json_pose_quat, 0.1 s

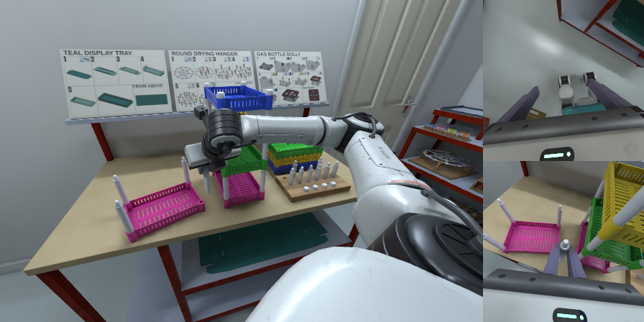R 520 -365 225, 64 -26 -73, -38 -93 0, 18. L 281 117 232, 0 0 -100, 0 -100 0, 128. Base. Head -51 30. Camera 127 -70 528, 55 -67 -50, -77 -63 0
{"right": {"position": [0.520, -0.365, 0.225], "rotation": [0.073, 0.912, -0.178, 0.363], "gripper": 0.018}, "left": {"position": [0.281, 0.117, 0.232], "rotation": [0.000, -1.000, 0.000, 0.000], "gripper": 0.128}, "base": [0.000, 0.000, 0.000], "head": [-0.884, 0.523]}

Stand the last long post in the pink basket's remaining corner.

{"right": {"position": [0.566, -0.370, 0.197], "rotation": [0.068, 0.909, -0.167, 0.375], "gripper": 0.000}}
